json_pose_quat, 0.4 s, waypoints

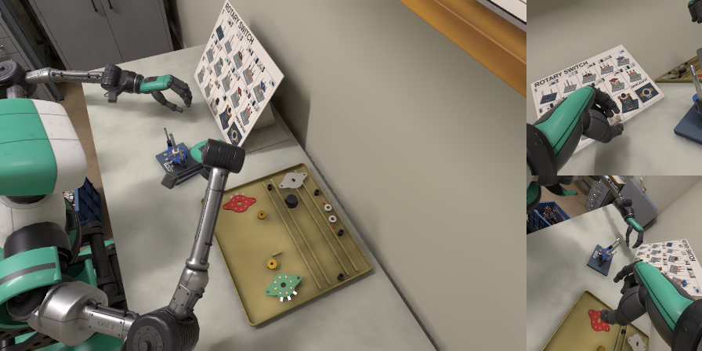R 530 -116 151, 5 2 -100, -5 100 2, 41, tips 16 8 124, 15 85 125, 6 44 74, -10 41 66, -21 39 59. L 569 224 77, 50 -43 -75, -75 22 -63, 20, tips 15 -30 124, 21 -64 125, 4 -65 125, -12 -65 122, -27 -67 109. Base. Camera 432 -577 806, 27 51 -82, 89 -45 2
{"right": {"position": [0.530, -0.116, 0.151], "rotation": [0.024, -0.027, 0.999, 0.008], "gripper": 0.041, "thumb": [0.016, 0.008, 0.124], "index": [0.015, 0.085, 0.125], "middle": [0.006, 0.044, 0.074], "ring": [-0.010, 0.041, 0.066], "little": [-0.021, 0.039, 0.059]}, "left": {"position": [0.569, 0.224, 0.077], "rotation": [0.093, -0.524, 0.775, -0.342], "gripper": 0.020, "thumb": [0.015, -0.030, 0.124], "index": [0.021, -0.064, 0.125], "middle": [0.004, -0.065, 0.125], "ring": [-0.012, -0.065, 0.122], "little": [-0.027, -0.067, 0.109]}, "base": [0.000, 0.000, 0.000]}

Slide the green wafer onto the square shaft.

{"right": {"position": [0.565, -0.258, 0.113], "rotation": [0.013, 0.104, 0.994, 0.002], "thumb": [0.015, 0.009, 0.124], "index": [0.016, 0.085, 0.125], "middle": [0.007, 0.044, 0.074], "ring": [-0.010, 0.041, 0.065]}, "left": {"position": [0.569, 0.224, 0.078], "rotation": [0.094, -0.524, 0.775, -0.342], "thumb": [0.015, -0.029, 0.124], "middle": [0.004, -0.064, 0.125]}}
